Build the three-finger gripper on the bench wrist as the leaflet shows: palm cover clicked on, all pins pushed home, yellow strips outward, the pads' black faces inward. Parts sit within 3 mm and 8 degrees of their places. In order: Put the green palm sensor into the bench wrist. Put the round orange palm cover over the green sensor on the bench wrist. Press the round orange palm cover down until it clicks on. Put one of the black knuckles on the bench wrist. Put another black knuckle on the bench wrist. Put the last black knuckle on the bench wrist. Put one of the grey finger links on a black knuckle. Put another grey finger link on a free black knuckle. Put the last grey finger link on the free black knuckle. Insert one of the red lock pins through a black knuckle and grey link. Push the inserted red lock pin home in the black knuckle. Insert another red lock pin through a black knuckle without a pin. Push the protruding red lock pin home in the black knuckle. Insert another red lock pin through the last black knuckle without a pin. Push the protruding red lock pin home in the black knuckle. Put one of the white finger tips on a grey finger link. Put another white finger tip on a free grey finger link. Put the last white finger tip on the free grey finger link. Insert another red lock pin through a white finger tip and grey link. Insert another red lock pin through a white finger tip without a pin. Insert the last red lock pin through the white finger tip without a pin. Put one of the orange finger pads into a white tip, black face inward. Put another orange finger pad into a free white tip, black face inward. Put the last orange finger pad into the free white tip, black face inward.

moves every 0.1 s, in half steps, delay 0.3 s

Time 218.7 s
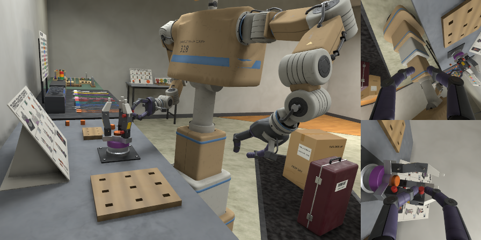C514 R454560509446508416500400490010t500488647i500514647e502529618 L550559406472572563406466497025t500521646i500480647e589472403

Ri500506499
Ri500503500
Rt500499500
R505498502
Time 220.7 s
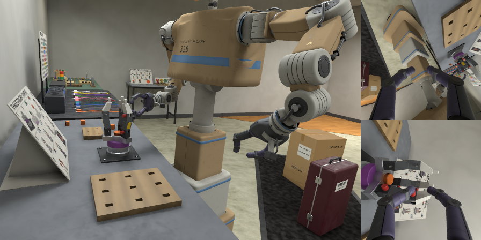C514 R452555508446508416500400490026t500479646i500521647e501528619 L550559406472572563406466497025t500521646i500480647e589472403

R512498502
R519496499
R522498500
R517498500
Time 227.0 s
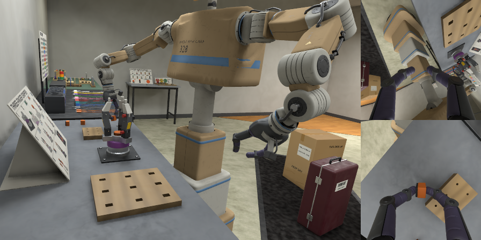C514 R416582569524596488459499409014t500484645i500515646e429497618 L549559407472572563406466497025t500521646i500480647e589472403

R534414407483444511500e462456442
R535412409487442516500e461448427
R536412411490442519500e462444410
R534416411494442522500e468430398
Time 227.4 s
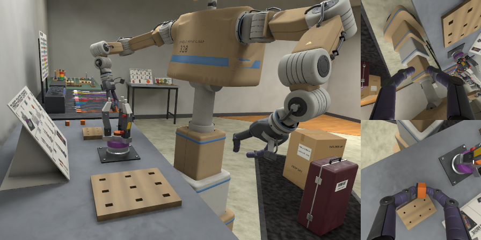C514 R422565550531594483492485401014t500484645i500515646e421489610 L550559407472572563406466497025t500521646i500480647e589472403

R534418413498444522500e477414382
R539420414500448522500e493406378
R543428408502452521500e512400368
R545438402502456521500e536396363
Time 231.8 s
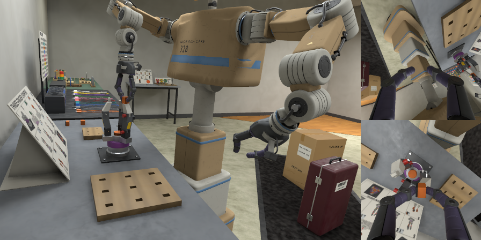C514 R448543491501600501582500443014t500484645i500515646e430450536 L550559406472572563406466497025t500521646i500480647e590472403

Rt500500499i500499500
Rt500498500i500502500
Rt500496500i500504500
Rt500490500i500511500
Rt500487500i500514500
Rt500492500i500510500
Rt500497501i500504500
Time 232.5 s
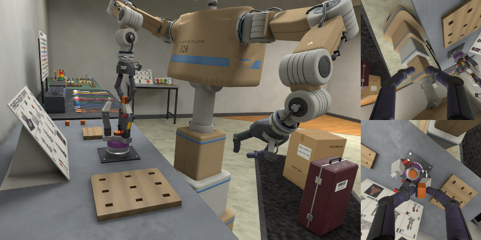C514 R448543491501600501582500443022t500480645i500518646e430450537 L550560406472572563406466497025t500521646i500480647e590472403

hold
hold
R499488503
R500470504
R509460512501496504500
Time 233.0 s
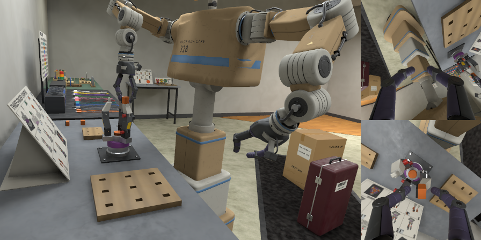C514 R448543491501600501582500443043t500470646i500529646e430450536 L550559406472572563406466497025t500521646i500480647e590472403

R526456522502490510500
R546468535502490510500e524456495
R562490549501500502500e513468501
R556506549500506494500
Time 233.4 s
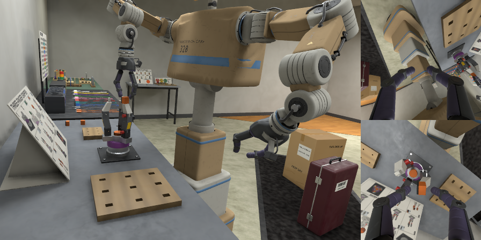C514 R449538492500600501583501444043t500470646i500529646e430447537 L550559406472572564406466497025t500521646i500480647e590472403

R536512535498508490500
R514510520498508490500
R506504509
hold
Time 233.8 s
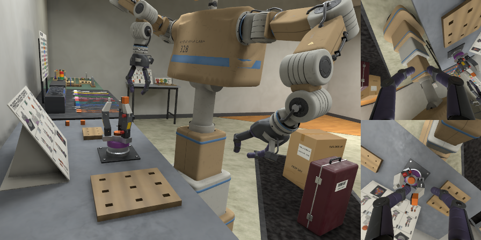C514 R460535500497600501584503445043t500470646i500529646e432441538 L550560406472572564406466497025t500521646i500480647e590472403

hold
hold
B499498505
B497491519
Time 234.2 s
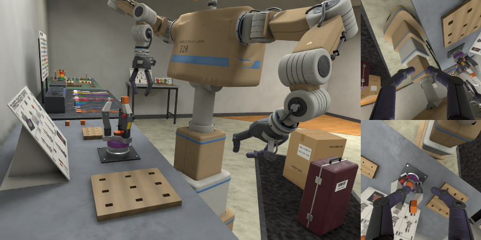C514 R462536502501600500582499443043t500470646i500529646e430443539 L549559406472572564406466497025t500521646i500480647e590472403

B495482537
B493476550
B492474555
B492475552
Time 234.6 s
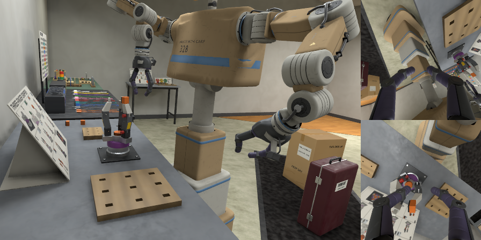C514 R462537501501600501583499445043t500470646i500529646e429443539 L552560408470572563406466494025t500521646i500480647e592472406

B494480541
B496488523
hold
hold
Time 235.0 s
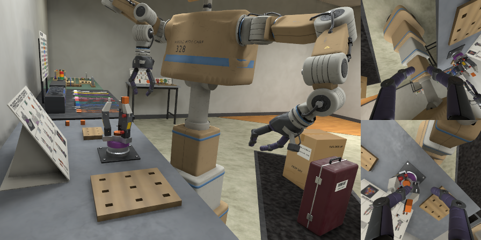C514 R463536502501600501591499458043t500470646i500529646e425443533 L566559424461572557408466480025t500521646i500480647e606472427

hold
hold
hold
hold
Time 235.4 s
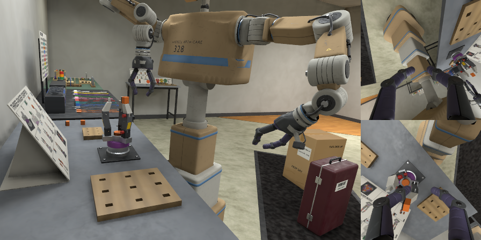C514 R463537501501600501592499462043t500470646i500529646e424443531 L569560427458572556409466476025t500521646i500480647e609472432

hold
hold
hold
R498498505
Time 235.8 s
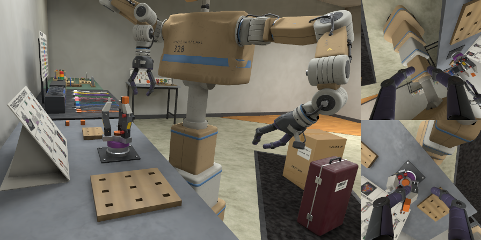C514 R463536502501600501592499462043t500470646i500529646e424443531 L569559428458572556409466476025t500521646i500480647e609472433

R490500517501500502500
R478502532503502503500
R455506554506504504500
R433512576509506507500
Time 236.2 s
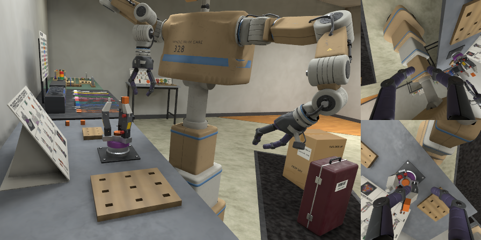C514 R463536502501600501592499462043t500470646i500529646e424443531 L569560427458572556409466476025t500521646i500480647e609472432

R418520586512508508500
R411524589513510510500e452512551
R408530584511510511500e458514551
R408534577511512511500e459520553
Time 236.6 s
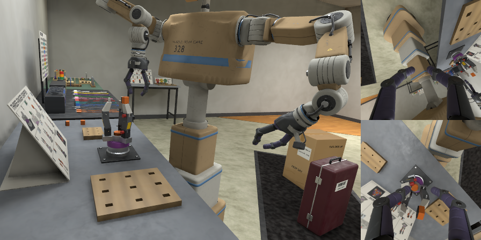C514 R454538512498600505591504459043t500470646i500529646e417443537 L569559427458572556409466476025t500521646i500480647e609472432

R409538575511514511500e462528551
R406544578509514512500e463534558
R405546576507516512500e467536558
R406546572504518511500e471534563
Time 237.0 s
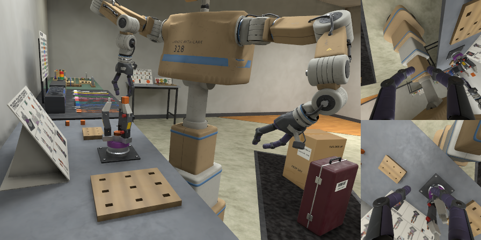C514 R434545530492599514587514453043t500470646i500529646e406447550 L569559427458572556409466476025t500521646i500480647e609472432

R405548570502520510500
R403550571500522511500e474546586
R406550572496522510500e481552594
R408552571492524507500e488554601
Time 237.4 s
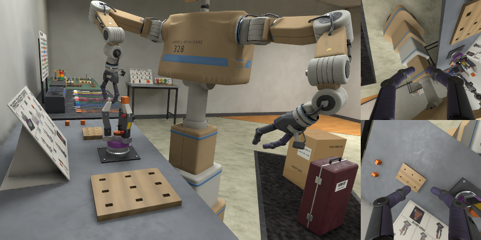C514 R414555546487597521579523444043t500470646i500529646e398454564 L569559427458572556409466476025t500521646i500480647e609472432

R407554575491528504500e500554608 Le494500496
R411552578488528503500e510548601
R413552584486530501500
R420552585482532498500
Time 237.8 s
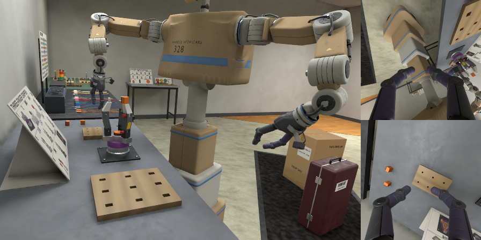C514 R394567562486597521567526430043t500470646i500529646e394465586 L569559427458572556409466476025t500521646i500480647e609472432

R423550588480534497500
R431546586479532495500
R444544576481526495500
R457540566483522496500
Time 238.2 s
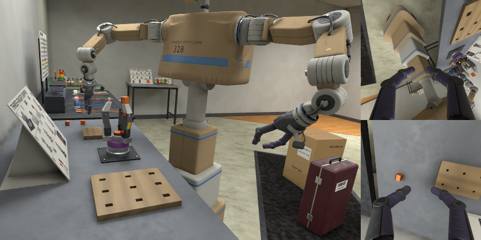C514 R376580580491598515549518415043t500470646i500529646e397473604 L569559428458572556409466476025t500521646i500480647e609472432

R473530541488514498500
R488520520493508498500
R498510507496504500500
hold
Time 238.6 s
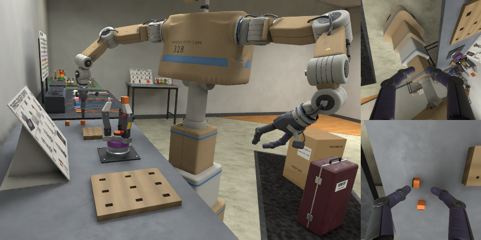C514 R364590597498600504531504405043t500470646i500529646e399478608 L569559428459572556409466476025t500521646i500480647e609472432

hold
hold
hold
R502498499
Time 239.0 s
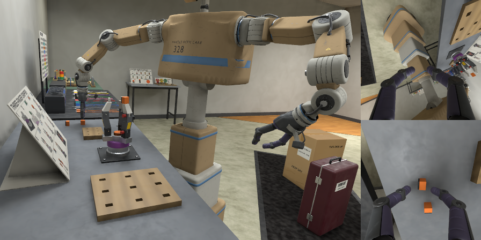C514 R362593599499600500528501404043t500470646i500529646e399481607 L569559428459572556409466476025t500521646i500480647e609472432

R501498497
hold
R503498501
hold
hold
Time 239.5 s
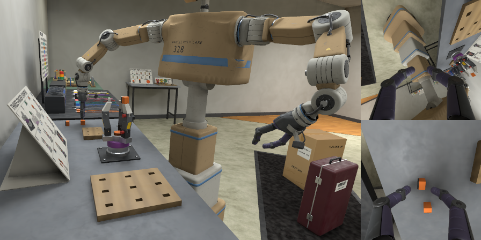C514 R362593599499600500528501404043t500470646i500529646e399481607 L569559428459572556409466476025t500521646i500480647e609472432

R503506501500502500500
R503516501499502498500
R502524499
R502526499
R503522501
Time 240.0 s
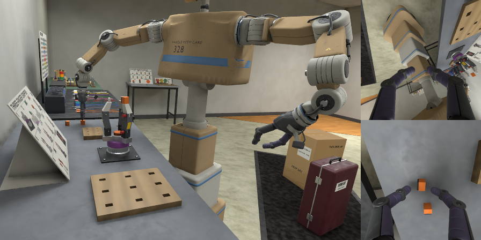C514 R362595599499600500527501404043t500470646i500529646e399482607 L569559428459572556409466476025t500521646i500480647e609472432

R501514504
hold
hold
hold
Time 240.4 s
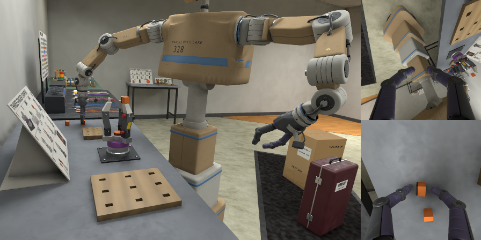C514 R362600599500600500527500404043t500470646i500529646e400487603 L569559428459572556409466476025t500521646i500480647e609472432

hold
Rt500506500i500495500
Rt500512500i500489500
Rt500513500i500489500
Rt500511500i500488500
Rt500506500i500495500
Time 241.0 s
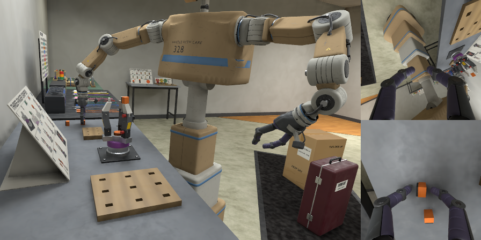C514 R362601599500600500527500404037t500473646i500527646e400488603 L569559428459572556409466476025t500521646i500480647e609472432

Rt500502499i500499499
Rt500511495i500485494
Rt500519490i500472486
R502496499t500522489i500467483
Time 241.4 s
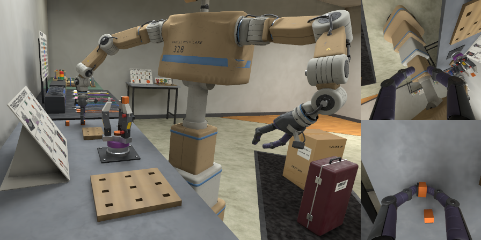C514 R362600599500600500527500404018t500484647i500518647e400488603 L569559428459572556409466476025t500521646i500480647e609472432

R502482499t500522489i500467483
R502468495500496500500t500523488i500466481
R505454470501482497500
R511444440500464496500
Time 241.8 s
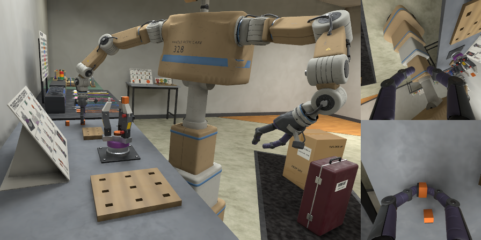C514 R362600598500600500527500404015t500486645i500517646e400487603 L569559428459572556409466476025t500521646i500480647e609472432

R519436413499448496500
R528432396499434496500
R535434398499430496500i500466481
R542434400498426494500
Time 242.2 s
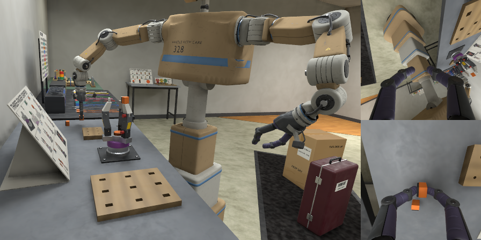C514 R363590589501600500545500410014t500486645i500517646e398481604 L569559428459572556409466476025t500521646i500480647e609472432

R547436406498428494500
R555436410499428496500
R562436413497426497500
R567440420497428497500
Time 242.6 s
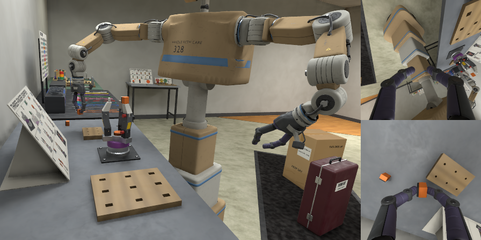C514 R371576567503600500584497446014t500486645i500517646e396472600 L569559428459572556409466476025t500521646i500480647e609472432

R572440426497428497500
R577438429496426500500
R586438429496426500500
R591438432497428499500
